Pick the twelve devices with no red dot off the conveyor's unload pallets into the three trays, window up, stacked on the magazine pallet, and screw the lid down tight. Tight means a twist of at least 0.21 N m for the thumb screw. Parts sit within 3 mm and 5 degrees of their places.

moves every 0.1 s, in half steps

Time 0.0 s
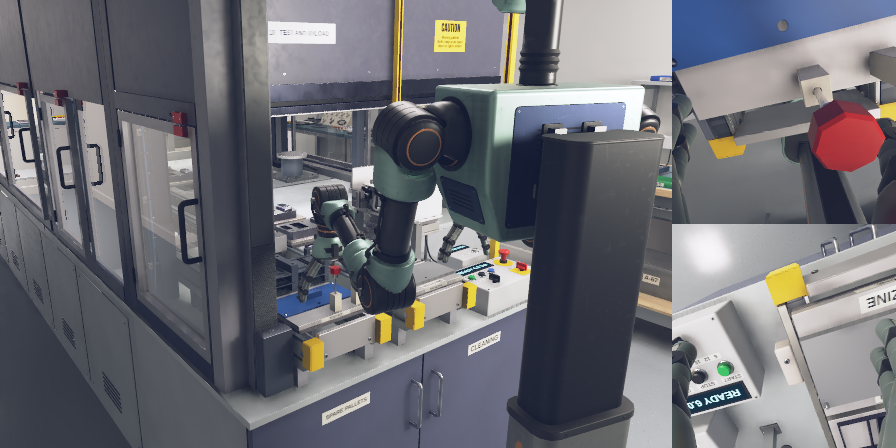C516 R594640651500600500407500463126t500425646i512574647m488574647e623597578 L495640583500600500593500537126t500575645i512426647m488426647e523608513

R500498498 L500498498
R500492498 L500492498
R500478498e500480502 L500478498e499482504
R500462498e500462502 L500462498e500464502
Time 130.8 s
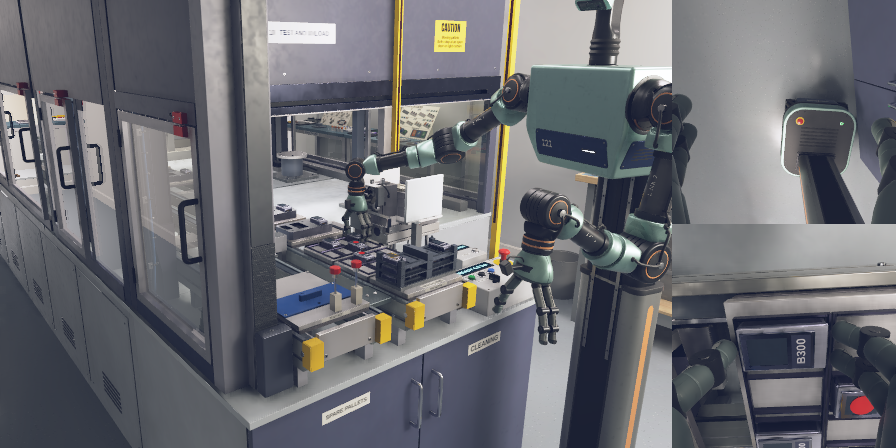C516 R517651733500600500561500421069t500456645i512542646m488542646e591570712 L592628516488599494461500592126t500575645i512426647m488426647e665605547

Rt500505500
Rt500505500i500495500m500495500
Rt500505500i500495500m500495500
Rt500500499i500495500m500495500
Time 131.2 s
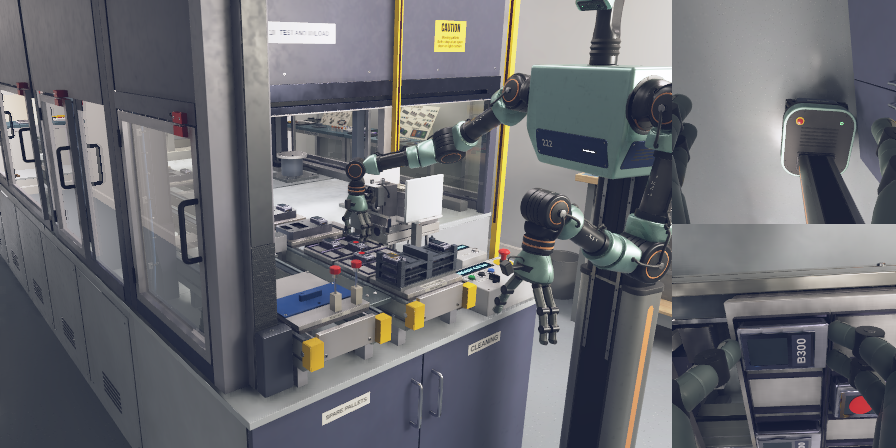C516 R517651733500600500561500421062t500460646i512539646m488539646e591570712 L592628516488599494461500592126t500575645i512426647m488426647e665605547

Rt500503499i500497500m500497500
Rt500510499i500493500m500493500
Rt500518498i500489499m500489499
R502494500t500518497i500487498m500487498
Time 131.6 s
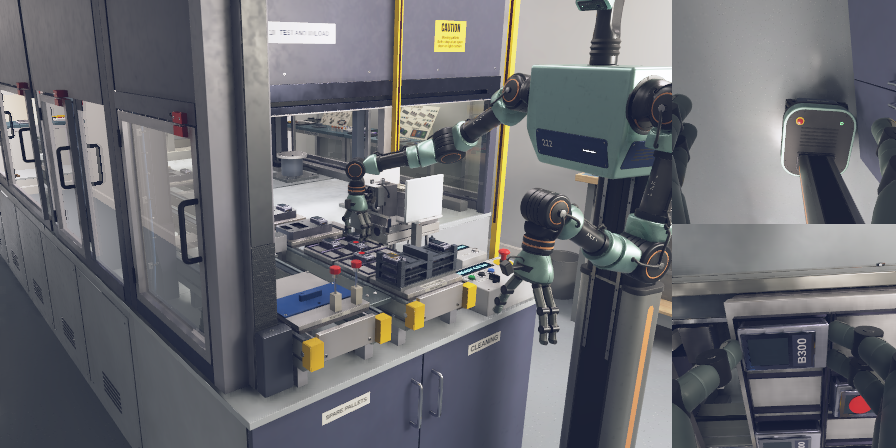C516 R517651733500600500561500421059t500462645i512538647m488538647e591570712 L592628516488599494461500592126t500575645i512426647m488426647e665605547

R502474498t500518497i500485498m500485498
R504452493t500517497
R510444463
R516450430
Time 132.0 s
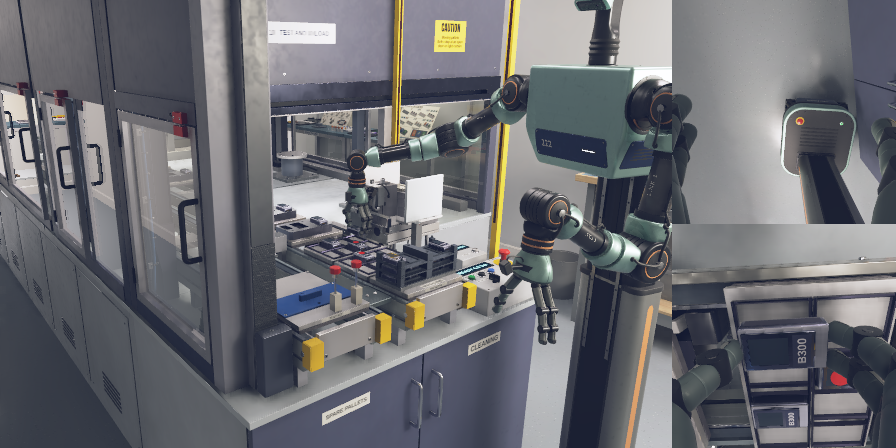C516 R518643728500600500561500421059t500462645i512538646m488538646e595566717 L592628516488599494461500592126t500575645i512426647m488426647e665605547

R521460406498500500500
R521466398
R520470394
R520472396
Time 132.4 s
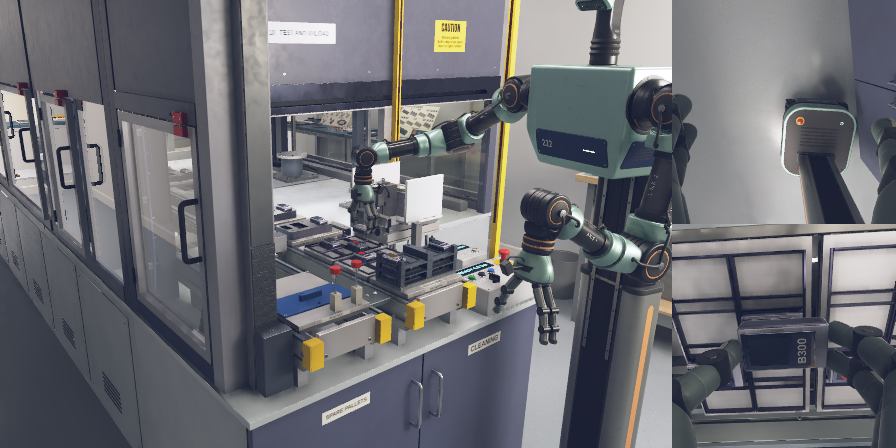C516 R522636706500600500561500421059t500462645i512538646m488538646e599563721 L592628516488599494461500592126t500575645i512426647m488426647e665605547

R525472399
R531472400
R540474405
R551476403
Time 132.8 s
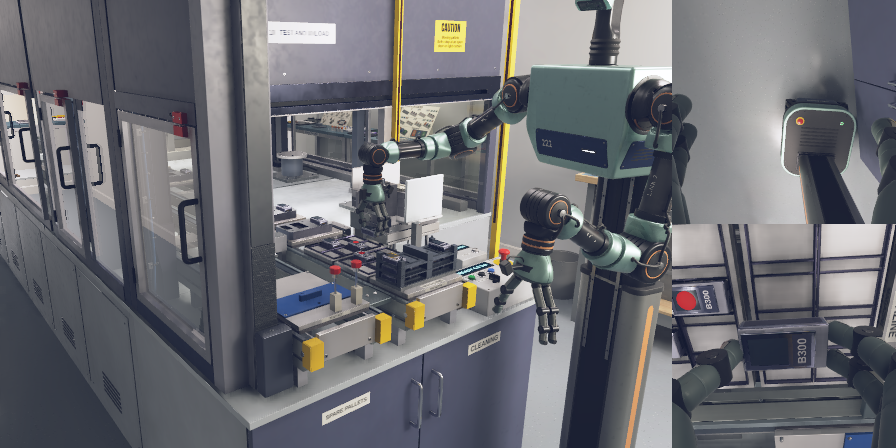C516 R529631686500600500561500421059t500462645i512538646m488538646e601567720 L592628516488599494461500592126t500575645i512426647m488426647e665605547

R563478414
R572482418
R580486428
R587488434
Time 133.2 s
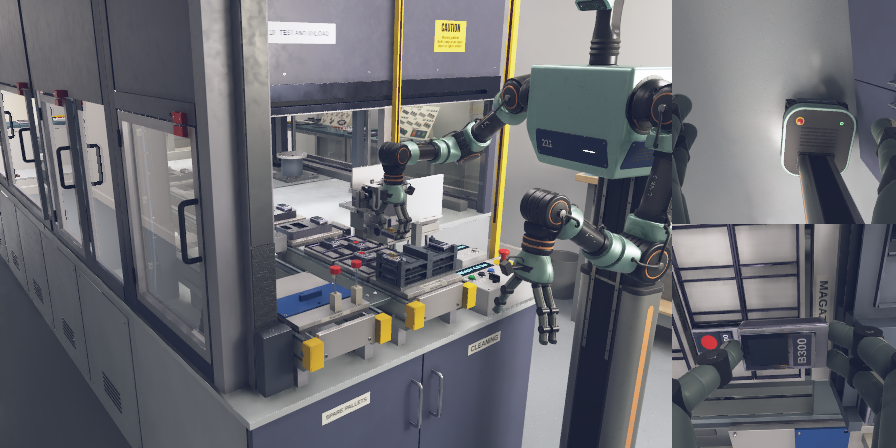C516 R544628669499600500561500421059t500462645i512538646m488538646e606571719 L592628516488599494461500592126t500575645i512426647m488426647e665605547

R590488438
R589490440
R589494440
R582500445
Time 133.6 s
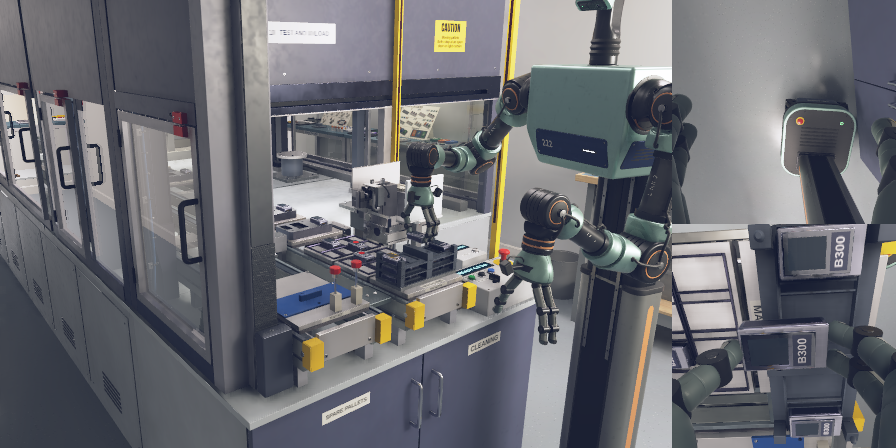C516 R563627657500600500561500421059t500462645i512538646m488538646e615579716 L592628516488599494461500592126t500575645i512426647m488426647e665605547

R553518465
R524532485
R507528495
R502514500
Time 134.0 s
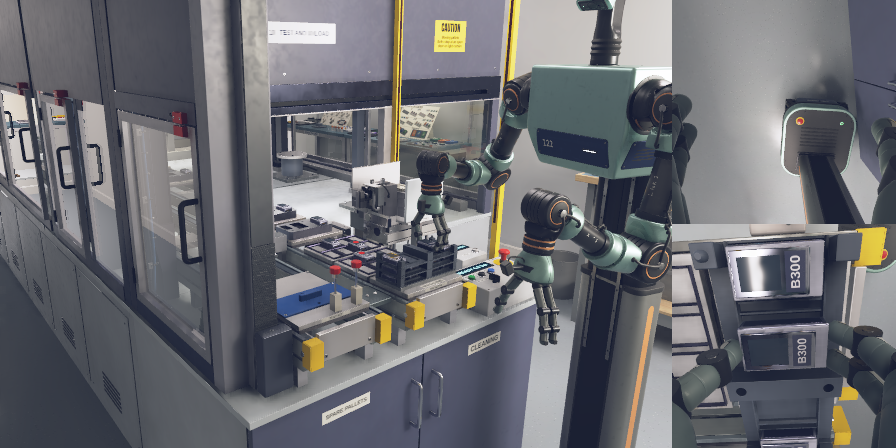C516 R568632653500600500561500421059t500462645i512538646m488538646e625589706 L592628516488599495461500592126t500575645i512426647m488426647e665605547

hold
hold
hold
hold
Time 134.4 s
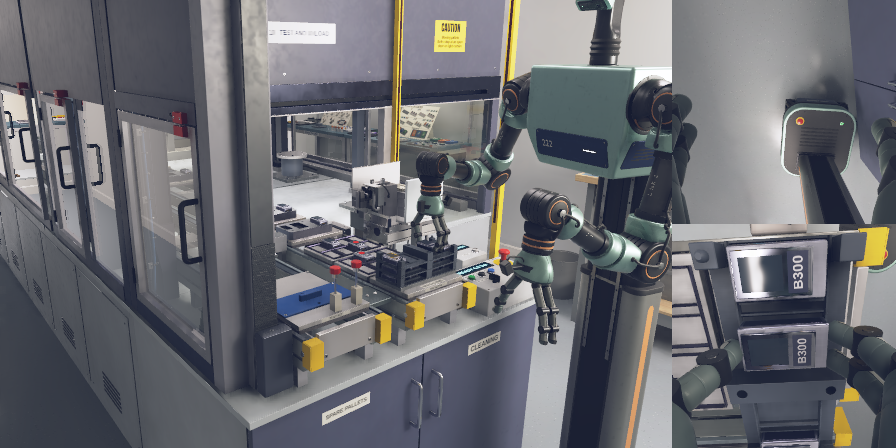C516 R567632653500600500561500421059t500462645i512538646m488538646e625589706 L592628516488599494461500592126t500575645i512426647m488426647e665605547

R502508498
R500518498502498500500
R502514498
R502504498
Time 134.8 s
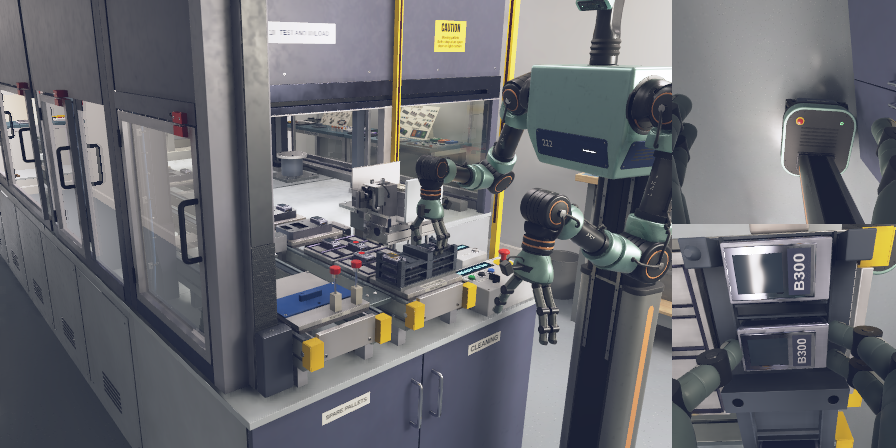C516 R567635653500600500562500421059t500462645i512538646m488538646e627592703 L592628516488599494461500592126t500575645i512426647m488426647e665605547

hold
hold
R502498500t500509499i500493499m500493499
R502496500t500501500i500500501m500500501
Rt500499500i500502500m500502500
